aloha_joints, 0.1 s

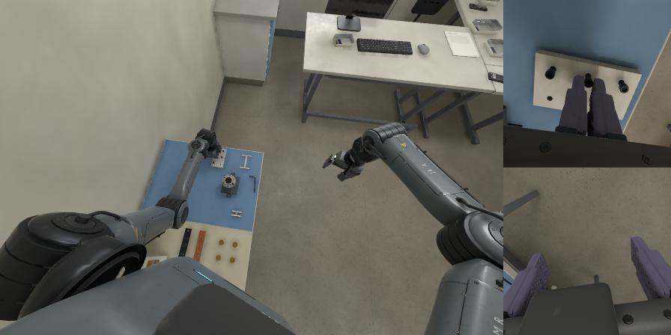R joints 84 21 -111 62 -67 6 134, 587 -195 232, 0 0 -100, 0 -100 0, 94. L joints 8 5 19 71 -13 -80 -75, 449 388 41, 0 0 -100, 93 36 0, 9. Torso joints 648. Base. Camera 207 25 933, 29 16 -94, 47 -88 0
[0.136, 0.090, 0.325, 1.245, -0.224, -1.398, -1.313, 0.10, 1.469, 0.362, -1.938, 1.087, -1.169, 0.099, 2.333, 1.00, 0.648, 0.000, 0.000, 0.000]

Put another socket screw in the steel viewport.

[0.110, 0.064, 0.333, 1.349, -0.220, -1.471, -1.288, 0.00, 1.469, 0.363, -1.938, 1.088, -1.169, 0.099, 2.334, 1.00, 0.648, 0.000, 0.000, 0.000]
